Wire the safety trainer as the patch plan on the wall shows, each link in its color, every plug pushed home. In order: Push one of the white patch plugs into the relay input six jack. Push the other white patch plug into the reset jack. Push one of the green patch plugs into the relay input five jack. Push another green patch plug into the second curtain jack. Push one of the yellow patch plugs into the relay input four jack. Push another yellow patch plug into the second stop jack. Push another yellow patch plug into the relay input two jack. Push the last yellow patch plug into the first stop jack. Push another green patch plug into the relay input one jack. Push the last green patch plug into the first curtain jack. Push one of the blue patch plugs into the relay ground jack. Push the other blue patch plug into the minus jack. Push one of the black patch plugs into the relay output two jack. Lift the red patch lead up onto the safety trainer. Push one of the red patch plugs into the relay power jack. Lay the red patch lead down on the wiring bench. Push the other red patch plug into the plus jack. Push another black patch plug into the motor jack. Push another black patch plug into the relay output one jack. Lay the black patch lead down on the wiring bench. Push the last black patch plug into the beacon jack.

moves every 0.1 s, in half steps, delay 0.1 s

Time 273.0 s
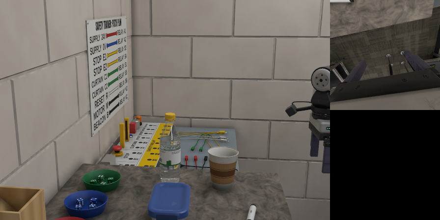C514 R605606512500600500509500600110e667583456

hold
R500496500
R500482500e500482500
R500464500e500464500
R500450500e500450500
R500444500e499448502
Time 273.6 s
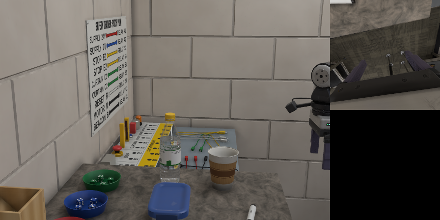C514 R605602512500600500509500600110e667579456

R500448500e499452502
R500458500e500460500
R500462500e500462500
R500464500e500464500
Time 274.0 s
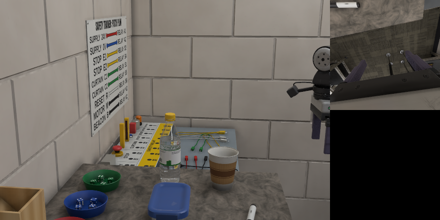C514 R605592512500600500509500600110e667570456

R500466500e500464500
R500472500e501468498
Re501478498
hold
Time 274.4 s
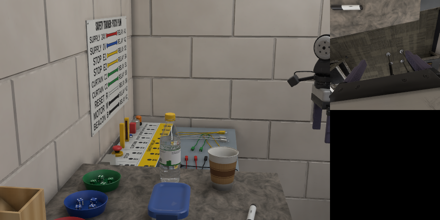C514 R605585512500600500509500600110e667562456

hold
hold
hold
hold
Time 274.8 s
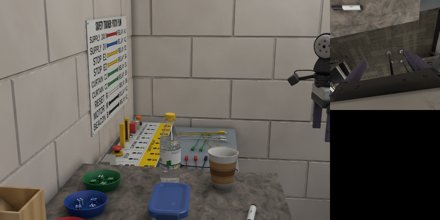C514 R605585512500600500509500600110e667562456

B503498499
B513493497
B527485494
B541478491
B549473489
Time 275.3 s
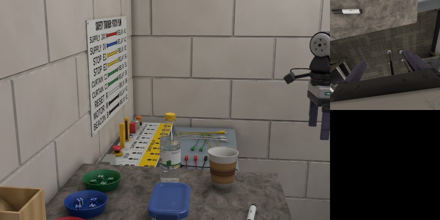C514 R601584515500600500509500600110e662562460

B552471489
B549473490
B541477491
B529484493
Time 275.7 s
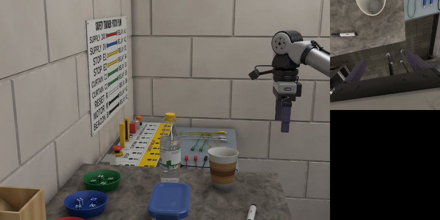C514 R581585534500600500512500599110e641562476

B514492496
B509496498
B516492497
B531485493
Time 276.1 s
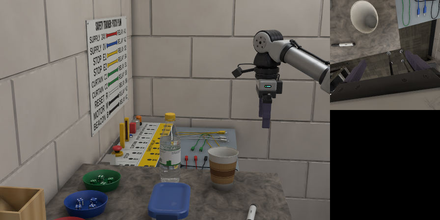C514 R573585542500600500514500599110e632561483

B545478490
B553474488
B554473489
B549476490
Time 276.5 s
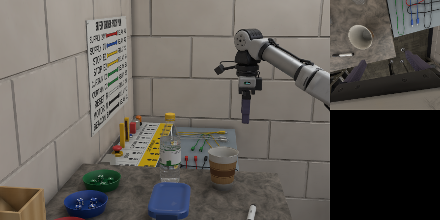C514 R559585556500600500516500599110e616562495

B539481492
B525487494
B511494497
B505494499
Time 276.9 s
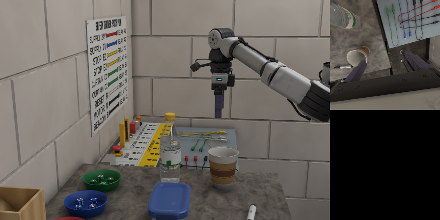C514 R543585571500600500519500598110e599561509

B507487499
B514476497
B520468495
B523463495
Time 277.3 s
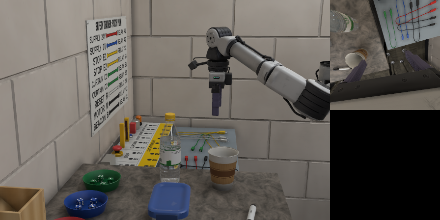C514 R541585576500600500519500598110e597562515

B523463495
B521466496
B517473496
B512481498
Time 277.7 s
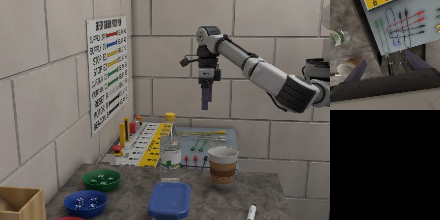C514 R535585595500600500520500598110e590562532

B506491499
R502498496 B504494499
B508488498
B516478497
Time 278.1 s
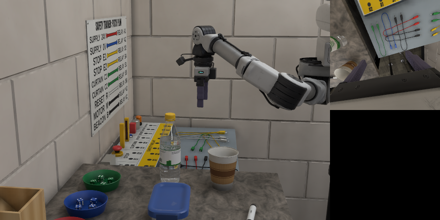C514 R533585602500600500521500598110e587561539

B522469496
B525464494
B525463494
B523466495
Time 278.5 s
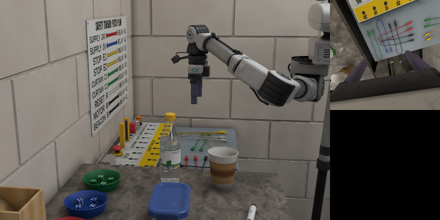C514 R528585616500600500522500598110e582562552

B519473497
B513483498
hold
hold
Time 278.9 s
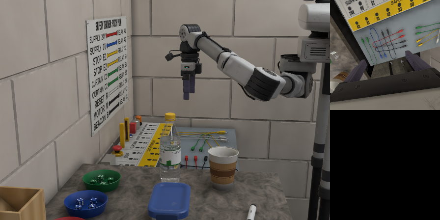C514 R522585631500600500523500597110e576561567

hold
hold
hold
hold
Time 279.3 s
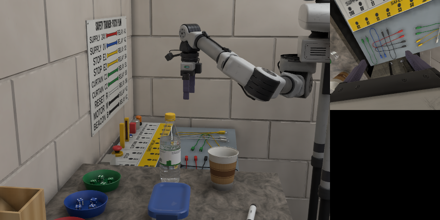C514 R523585631500600500523500597110e576561567

hold
R488506526502498505500e500476504
R475512555505496512500e497448514
R466518582507496516500e485448524
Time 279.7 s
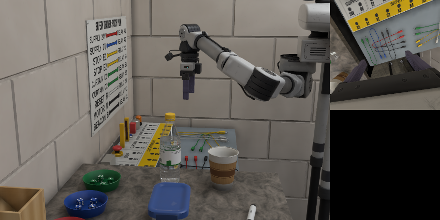C514 R522585632499600501523500597110e576560567

R464520599511496517500e467474532
R465520618514496521500e450496541
R469516631515496522500e444500549
R477516642518498521500e434516557
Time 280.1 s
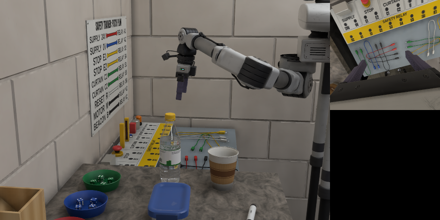C514 R515589651487599507520496598110e569553573

R485518647518500521500e431528563
R492522651521502520500e435526569
R501524649519504520500e441514575
R505526633508500518500e446494582
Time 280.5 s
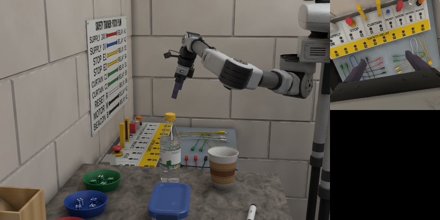C514 R511593680473595518520487597110e556557586

R511532613497494519500
R514540583490490518500
R519548556489492517500
R520552529490492515500
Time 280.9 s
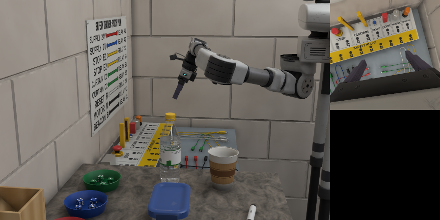C514 R513599703461591517519490598110e546554604

R521554516491494513500
R519550503494494511500e491504520
R516542495496496507500e496502511
R513528493497498505500
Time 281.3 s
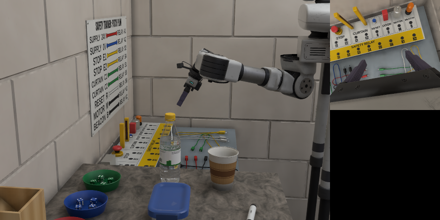C514 R517610707453588509515498599110e543554611

R509518496
R504508497
hold
hold
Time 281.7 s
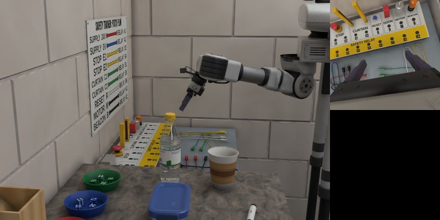C514 R519614706450587507514499599110e543555612

R500500500
hold
R505502503497498496460
R512504507497500489460
R525512516496502477460
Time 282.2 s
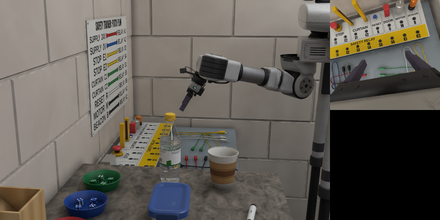C514 R520615706452588506513500599110e543555612

R536526522495502463500
R552540531494502449460e481538542
R565552540491502438460e478548556
R575556546488504430460e478560565
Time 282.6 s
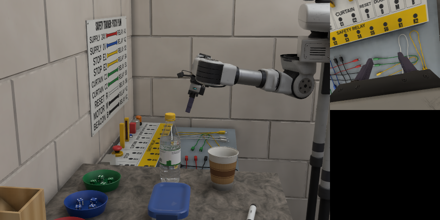C514 R528620711478598503515500599063e540560617

R579558548489504425469
R578558545489504425500
R578558545488504427500
R578558545487506429500
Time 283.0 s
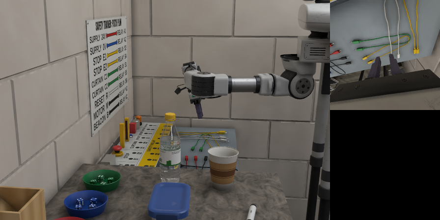C514 R544632720529596495518500598025e536574632

R575560546487504431500e509588583
R567562539489504441500e516580570
R557562529492502457500e518568555
R542552519496502475500
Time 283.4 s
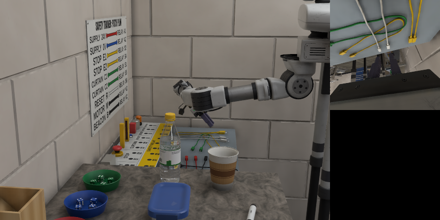C514 R558644729567573486521500598025e538592648

R526540507497500489500
R511524501
hold
hold
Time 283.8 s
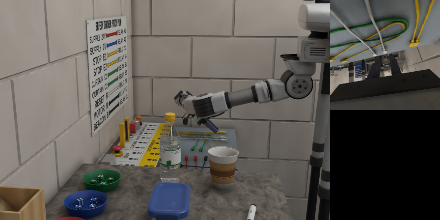C514 R563651731573567484521500598025e540600653

hold
R511508497502502501500
R521516495502504501500
R529522493500504500500
R529524493500504500500
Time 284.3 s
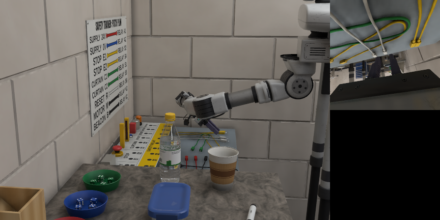C514 R565653730572567484522500597025e540601652

R524526493
R515522494
R509516496
R505510498
